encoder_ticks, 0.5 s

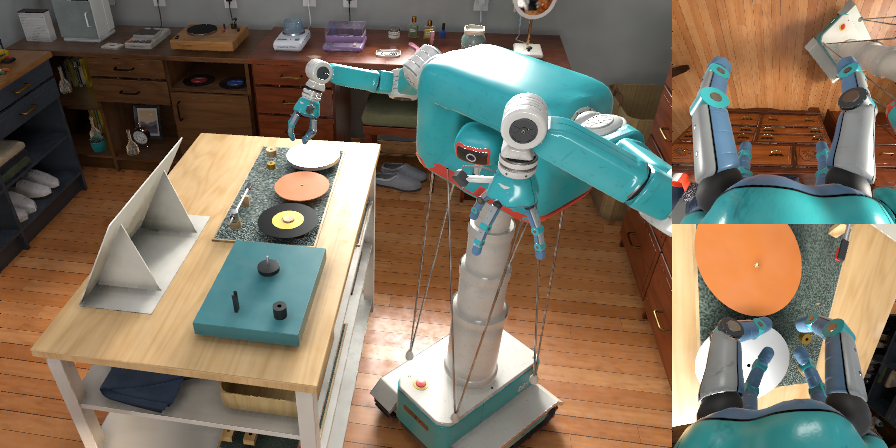R joints -36 47 49 117 73 -84 63, 225 -609 144, 44 4 -90, 19 -98 5, 39, tips 0 -26 123, 26 0 123, 0 26 123, -26 0 123. L joints 77 75 -40 106 -73 115 -36, 402 333 395, 0 0 -100, 0 -100 0, 126, tips 0 73 123, 73 0 123, 0 -73 123, -73 0 123. Torso joints 473. Base. Camera 1130 846 1026, -47 -66 -58, -80 60 -3
1641,2580,2601,3377,2882,1089,2763,39,0,-26,123,26,0,123,0,26,123,-26,0,123,2926,2896,1590,3257,1213,3360,1639,126,0,73,123,73,0,123,0,-73,123,-73,0,123,473,0,0,2048

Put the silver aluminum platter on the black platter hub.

1521,2382,2808,3271,3048,1094,2757,40,0,-27,123,27,0,124,0,27,124,-27,0,124,2926,2897,1590,3258,1212,3359,1640,126,0,73,123,73,0,123,0,-73,123,-73,0,123,473,0,0,2048
